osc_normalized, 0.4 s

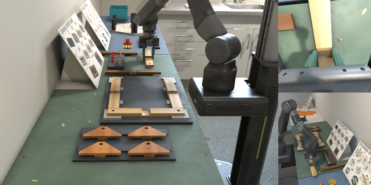R 359 -390 868, 0 0 -100, -100 -1 0, 39. Base. Camera 468 1238 1396, -3 -91 -42, -100 3 2

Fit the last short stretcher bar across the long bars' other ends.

[0.035, 0.168, 0.314, 0.002, 0.000, 0.183, 0.46, 0.000, 0.000, 0.000]
